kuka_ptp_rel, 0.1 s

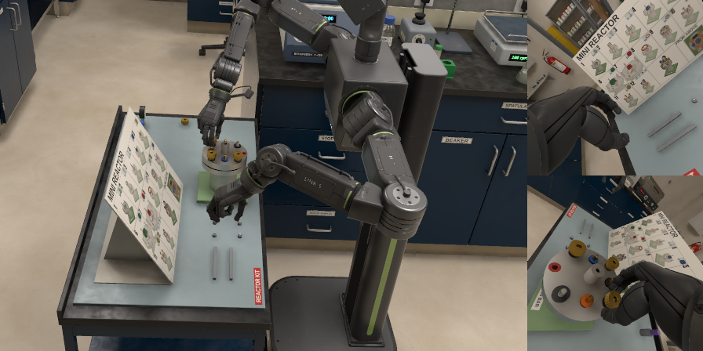R joints 116 33 -129 118 82 -25 25, 447 -36 166, 0 -2 -100, 45 89 -2, 30, tips 13 18 104, 20 61 105, 5 61 106, -8 35 53, -18 34 49. L joints 125 101 -122 132 65 -65 37, 408 371 207, 0 0 -100, -100 0 0, 33, tips 12 -17 104, 20 -62 106, 5 -62 105, -8 -34 55, -18 -33 50. Torso joints 730. Base. Camera 452 1534 1146, -8 -82 -57, -100 4 8

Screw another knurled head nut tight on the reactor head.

R: PTP_REL {A1 -6.08, A2 0.74, A3 7.38, A4 -4.20, A5 7.27, A6 -8.34, A7 -16.98}
R: GRIP(30.6)
R: SET_ring({ring_x 0.0, ring_y -0.6, ring_z 1.4})
R: SET_little({little_x 0.3, little_y -0.6, little_z 1.1})
L: GRIP(32.3)
